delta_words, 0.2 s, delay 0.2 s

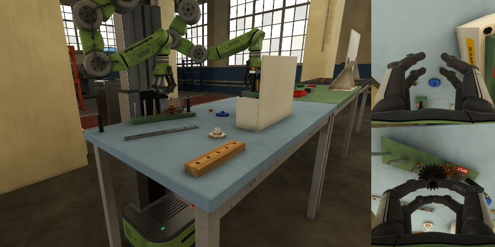R -106 129 1002, 0 100 0, 71 0 70, 11, tips 19 -14 130, 18 13 130, -18 6 130, -18 -5 130. L 372 113 1150, 0 100 0, 39 0 -92, 30, tips 18 23 147, 18 -23 147, -18 -23 147, -18 23 147. Base. Camera 1118, -1 27 96, 100 3 0

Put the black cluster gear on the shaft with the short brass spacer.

R left 1 down 7 close 11t499511493i499482489m500483488r500517489 L right 0 close 1t500499500i500500500m500500500r500500500 B500500500
